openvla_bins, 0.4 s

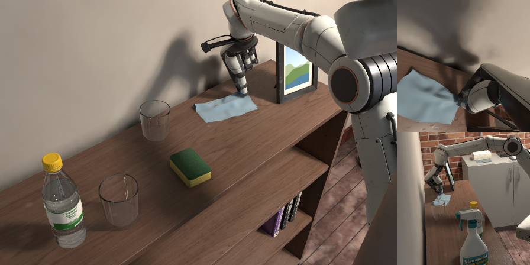R 133 -137 1226, 30 82 49, -24 -43 87, 0, tips 22 53 178, 26 72 178, 9 64 89, -15 61 79, -31 59 72. Camera 1631, 3 -79 -62

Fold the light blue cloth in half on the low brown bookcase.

128 130 135 128 128 128 0 128 128 128 128 128 128 128 128 128 128 128 128 128 128 128
